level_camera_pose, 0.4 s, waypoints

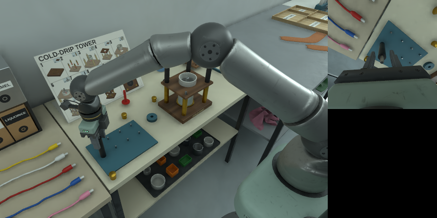R -221 594 504, 1 100 0, 15 0 99, 42. Base. Camera 690, 0 66 75, 100 -1 0
R445648376501600500515500599042 B500500500

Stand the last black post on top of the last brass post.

R444649376500600500515500599042
